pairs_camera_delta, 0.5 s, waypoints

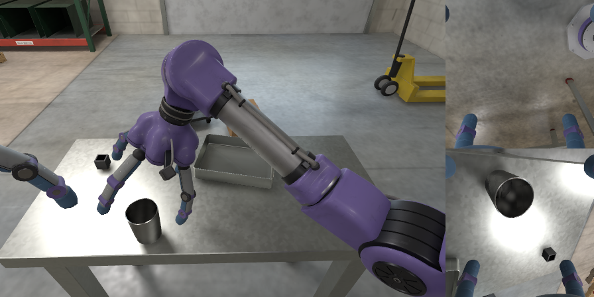R -160 76 549, -42 74 53, -74 -61 27, 187, tips 0 -103 179, 103 0 179, 0 103 179, -103 0 179. L -288 95 271, 0 77 64, 86 -33 40, 195, tips 0 110 179, 110 0 179, 0 -110 179, -110 0 179. Camera 576, 0 -77 -64

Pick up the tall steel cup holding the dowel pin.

R: position x=-27 y=+69 z=+50 rotation rx=+0.0 ry=+0.0 rz=-0.1 grip=-33 thumb thumb_x=+0 thumb_y=+14 thumb_z=+0 index index_x=-22 index_y=+0 index_z=+0 middle middle_x=+0 middle_y=-22 middle_z=+0 ring ring_x=+22 ring_y=+0 ring_z=+0 | L: position x=+0 y=+0 z=+0
